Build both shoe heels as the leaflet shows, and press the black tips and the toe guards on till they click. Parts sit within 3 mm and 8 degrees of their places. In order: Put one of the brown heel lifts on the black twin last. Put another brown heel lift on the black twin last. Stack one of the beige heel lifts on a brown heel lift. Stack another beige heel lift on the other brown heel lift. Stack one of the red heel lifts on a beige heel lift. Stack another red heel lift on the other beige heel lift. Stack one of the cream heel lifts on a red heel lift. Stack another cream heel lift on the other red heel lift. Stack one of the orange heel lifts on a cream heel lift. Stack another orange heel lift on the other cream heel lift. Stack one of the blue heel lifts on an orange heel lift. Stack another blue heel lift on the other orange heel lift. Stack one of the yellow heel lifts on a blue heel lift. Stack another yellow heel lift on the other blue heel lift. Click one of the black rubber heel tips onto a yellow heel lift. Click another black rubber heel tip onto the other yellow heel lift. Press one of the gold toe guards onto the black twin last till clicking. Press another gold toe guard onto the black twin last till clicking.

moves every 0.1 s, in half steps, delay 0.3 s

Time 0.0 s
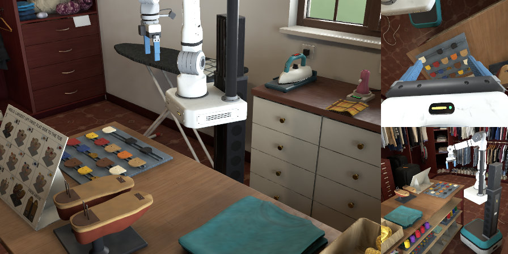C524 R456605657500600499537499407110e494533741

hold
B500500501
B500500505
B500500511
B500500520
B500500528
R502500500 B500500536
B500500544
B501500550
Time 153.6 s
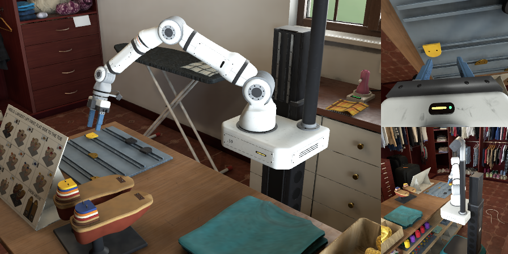C524 R385685670473592470566496425059e476582665

hold
hold
R500512498
R500526496
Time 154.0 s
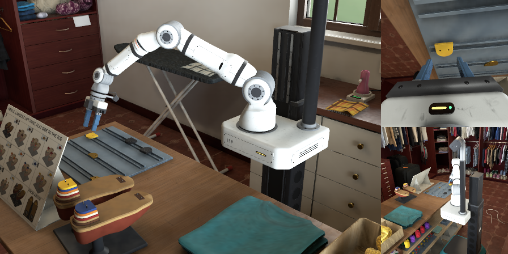C524 R381687674469591471567500426059e474586667

R500534496
R500532498
R500524500
R500516500
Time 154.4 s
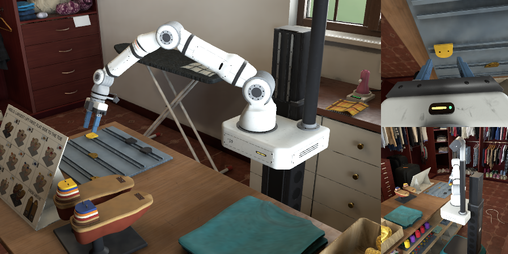C524 R381689673469591472567500426059e474587667

hold
R500502500
hold
hold
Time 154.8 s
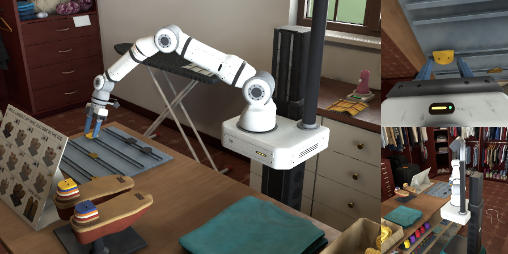C524 R381695673469591472567500426059e472590667

R500498500500500500460
R500498500500500500460
R500500500500500500460
R500500500500500500460
R500500500500500500490
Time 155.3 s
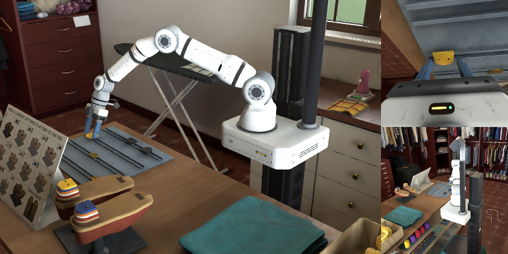C524 R381695673469591472567500426056e472590667

R500500500500500500490
R502488498500500500490
R502466494
R509438475500498502500
R519418451500494504500
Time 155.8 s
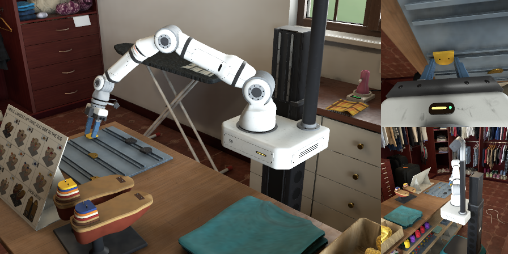C524 R381695673469591472567500426045e472590667

R528412424500490504500
R535420406500490498500
R538436394500492494500
R540444388499494490500
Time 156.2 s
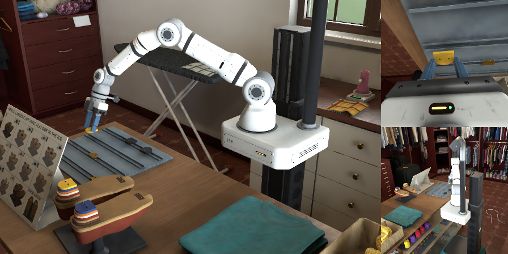C524 R383684668468590471568501427045e476581663

R541452385499494490500
R539458384499494488500
R539464382501496488500
R539466380501498488500
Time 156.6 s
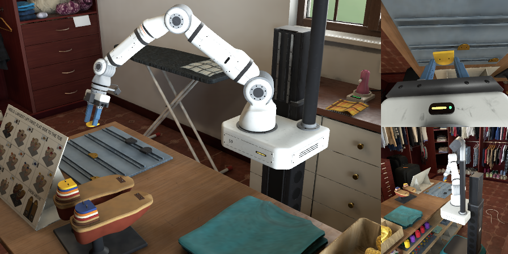C524 R390669647472591470572500431045e484567652

R539468378503498490500
R537472380503498490500
R535476378503498490500
R533478378505500490500
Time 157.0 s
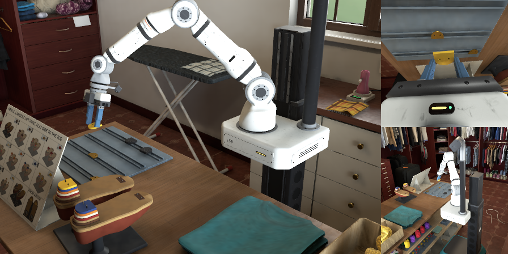C524 R398661622480593470574494433045e490560640

R531480376508502492500
R529480376508502496500
R529484376506502496500
R527484376506504498500
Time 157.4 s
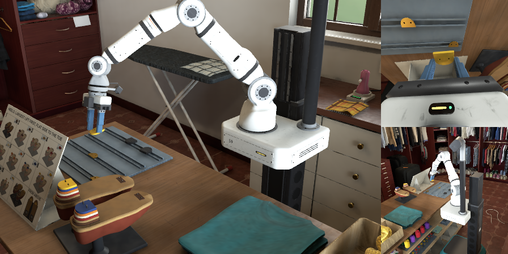C524 R406656597487595473574491433045e494558628

R525486376506506500500
R523488374506506502500
R523490374506506504500
R521492373504506506500
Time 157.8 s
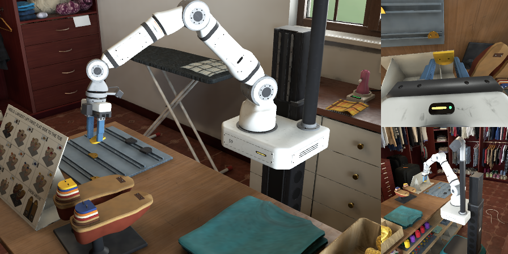C524 R412653571490597479572492431045e496559615

R519492373502508508500
R517494373500508508500
R515494371499508510500
R512496369497508510500
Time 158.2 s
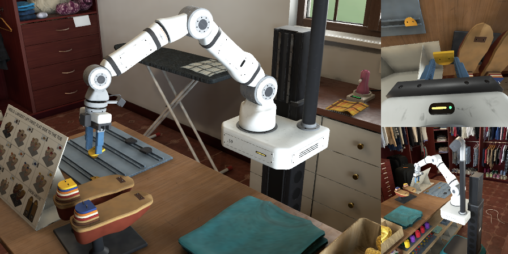C524 R417651544487598484569497428045e498564601

R512498369493508512500
R510500369491508513500
R509502373489506515500
R505504380487506515500
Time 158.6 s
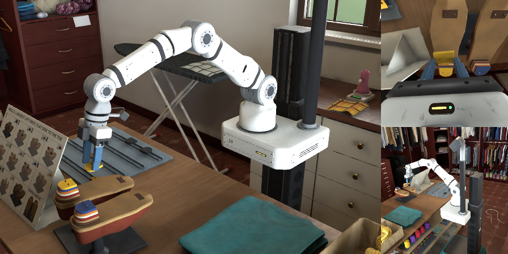C524 R420649517480597485564501424045e499573587

R504506402487506513500
R502506430488504509500
R502502458492502506500
R499500484
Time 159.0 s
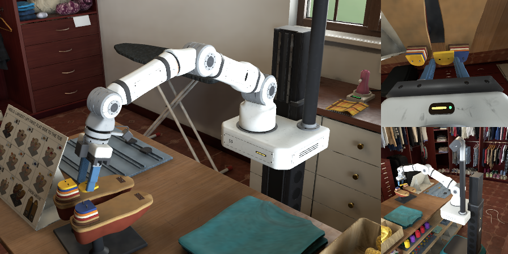C524 R422650491470593480560502420045e500588573

hold
hold
hold
hold
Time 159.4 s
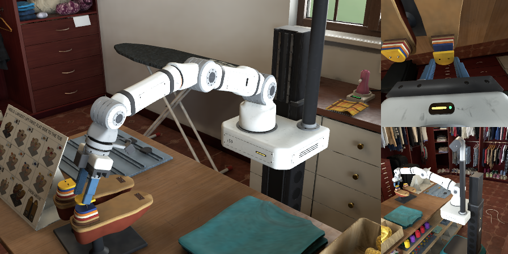C524 R422651481466591475558500419045e501597567

R500504500500502500500
R500510500
R500514500
R500514500
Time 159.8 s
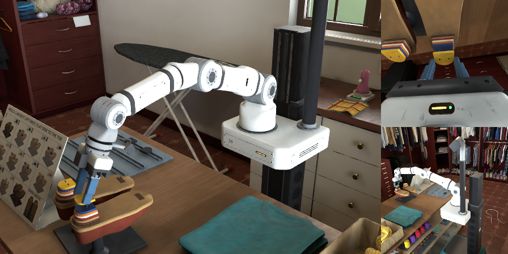C524 R422651481466591475558500419045e501596568

R500512502
R500512500
R500510500
R502508500
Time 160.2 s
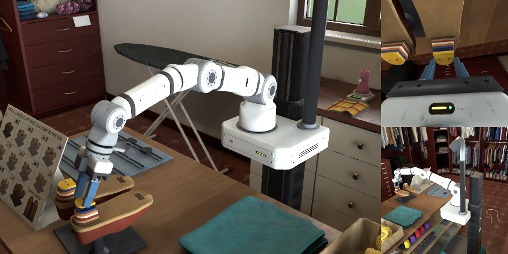C524 R422653481465591476558500418045e500597567

hold
hold
R500500500
hold
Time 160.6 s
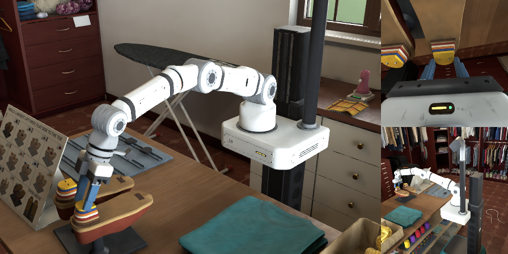C524 R422656481465591476558500418045e500597567

R500500500500500500514
R500500500500500500511
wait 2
R500496502
R502480508
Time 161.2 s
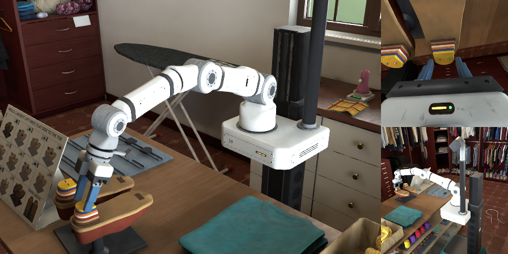C524 R422656481465591476558500418057e500597567

R503464520
R507456552502504498500
R513462587506510494500
R517478615507526486500
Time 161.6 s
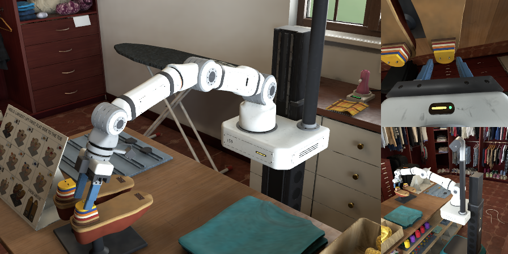C524 R422653482465591476558500418056e501596568

R519496627509540479500
R520510629507550480500
R520516629505556482500
R522522631505562484500
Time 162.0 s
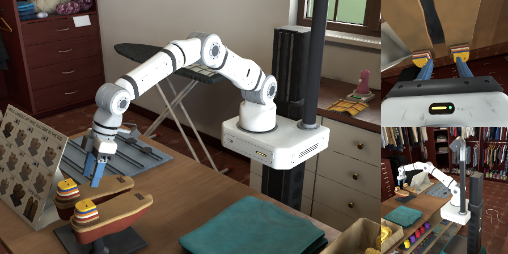C524 R425647500469593483547499412056e504579577

R522526629505566486500
R519530627503570488500
R519530627501572490500
R519532627504576492500
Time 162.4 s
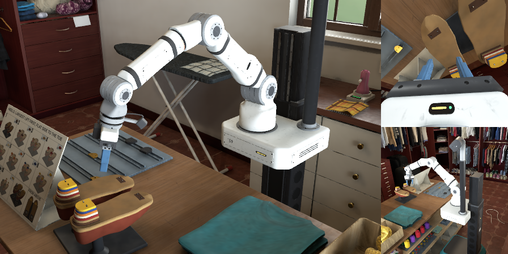C524 R429651527477597497508499400056e506566588

R519534625504580492500
R519534625506582494500
R519534625506582498500
R521536623506582500500
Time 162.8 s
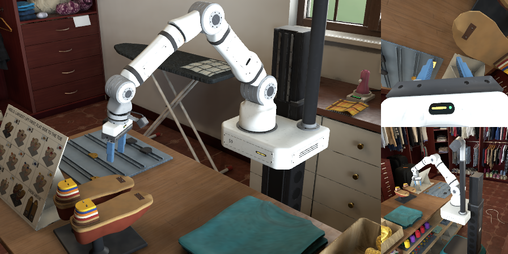C524 R433658553485599508457501410056e507559598

R521538621508582500500
R521538621510582499500
R521540621510580501500
R521540621510580503500
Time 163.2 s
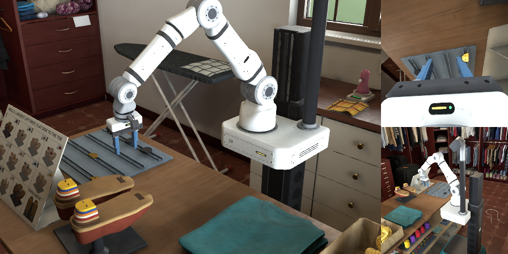C524 R437666579495598517414504450056e505555607

R521540619512578503500
R521542617512574501500
R521542615512570499500
R520538611512566499500
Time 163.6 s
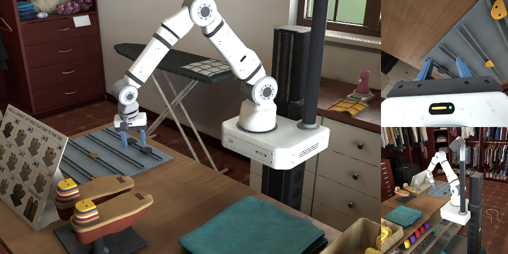C524 R442674604506597523400505506056e501555615

R518536599512558501500
R514528573510544501500
R509518548508528502500
R503508522504514500500
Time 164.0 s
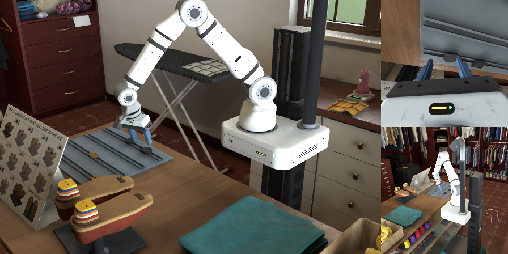C524 R446683627519595525416503553056e495557625

hold
hold
R500500500
R500502500
